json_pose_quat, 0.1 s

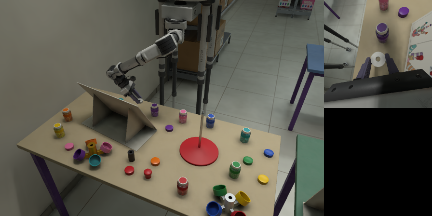R 608 -97 90, -16 59 -79, 96 26 0, 40. Base. Camera 1672 542 926, -73 -33 -59, -40 92 -2
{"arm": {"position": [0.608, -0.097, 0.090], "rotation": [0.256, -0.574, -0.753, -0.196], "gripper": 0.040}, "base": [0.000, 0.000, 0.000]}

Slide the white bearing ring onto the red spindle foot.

{"arm": {"position": [0.638, -0.047, 0.122], "rotation": [0.257, -0.574, -0.752, -0.198], "gripper": 0.030}}
